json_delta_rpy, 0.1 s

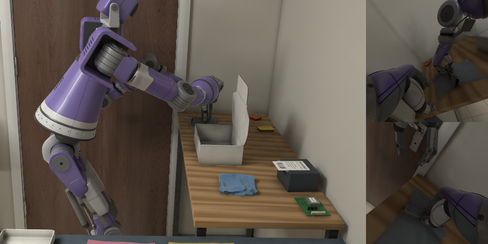R 532 145 36, 0 0 -100, 17 99 0, 0, tips 14 37 125, 20 52 126, 4 51 125, -13 47 122. L 421 236 115, 21 0 -98, -98 0 -21, 42, tips 15 -19 125, 21 -75 126, 4 -75 125, -13 -76 121. Base. Camera -145 -1826 748, 26 91 -33, 96 -26 6

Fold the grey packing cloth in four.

{"right": {"position": {"x": 0.2, "y": 1.0, "z": 10.6}, "rotation": {"roll": 0.6, "pitch": -0.2, "yaw": 0.0}}}
